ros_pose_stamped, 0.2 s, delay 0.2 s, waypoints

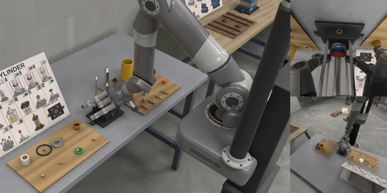R 586 34 82, 67 0 -74, 0 100 0, 39, tips 0 -33 158, 30 109 168, 0 29 160, -30 109 168. Base. Camera -253 967 1101, 44 -65 -62, -78 -62 10
pose: {position: {x: 0.5864, y: 0.0335, z: 0.0819}, orientation: {x: -0.001, y: 0.933, z: 0.000, w: 0.359}}
gripper: {position: 0.0386}
thumb: {thumb_x: 0.0000, thumb_y: -0.0333, thumb_z: 0.1582}
index: {index_x: 0.0303, index_y: 0.1093, index_z: 0.1681}
middle: {middle_x: 0.0000, middle_y: 0.0286, middle_z: 0.1602}
ring: {ring_x: -0.0303, ring_y: 0.1093, ring_z: 0.1681}
base: {forward: 0.0000, left: 0.0000, turn_left: 0.000}

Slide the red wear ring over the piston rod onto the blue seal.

pose: {position: {x: 0.5872, y: 0.0335, z: 0.0766}, orientation: {x: -0.001, y: 0.933, z: 0.000, w: 0.359}}
gripper: {position: 0.0237}
thumb: {thumb_x: 0.0000, thumb_y: -0.0305, thumb_z: 0.1572}
index: {index_x: 0.0303, index_y: 0.1086, index_z: 0.1685}
middle: {middle_x: 0.0000, middle_y: 0.0242, middle_z: 0.1585}
ring: {ring_x: -0.0303, ring_y: 0.1094, ring_z: 0.1680}
base: {forward: -0.0004, left: 0.0000, turn_left: 0.000}
